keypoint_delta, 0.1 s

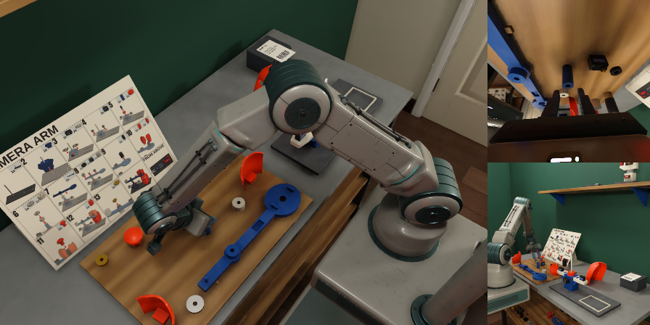R -95 863 524, 34 82 46, -81 1 58, 34. Base. Camera 946, 0 78 63, 100 0 0

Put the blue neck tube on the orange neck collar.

R501521500500501500500501500
